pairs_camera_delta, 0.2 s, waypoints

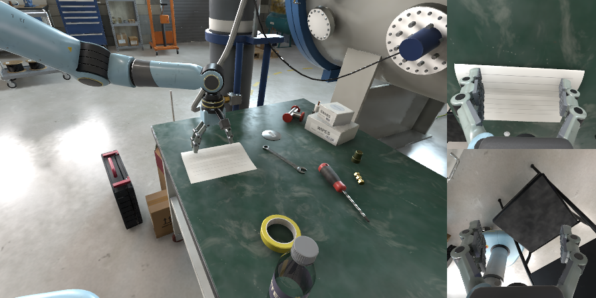R -134 468 14, -3 82 58, -35 53 -77, 104. L -36 -10 772, -2 82 58, 93 -19 31, 104. Camera 1222, 3 -81 -58

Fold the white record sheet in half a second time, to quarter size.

R: position x=+0 y=+0 z=+0 | L: position x=+9 y=+6 z=-27
